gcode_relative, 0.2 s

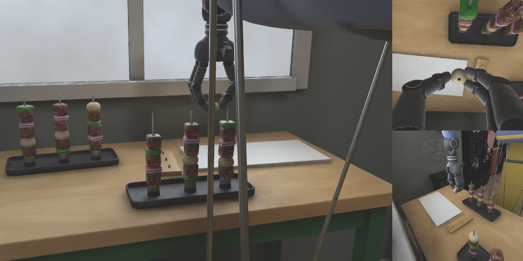R 756 -135 194, 1 0 -100, 11 99 0, 27, tips 0 -26 177, 15 24 178, -15 24 178. Camera -246 346 414, 89 -38 -26, -39 -92 2

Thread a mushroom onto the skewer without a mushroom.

G91 G1 X-21.9 Y45.2 Z19.4 A0.0 B0.0 C0.0 S12.5
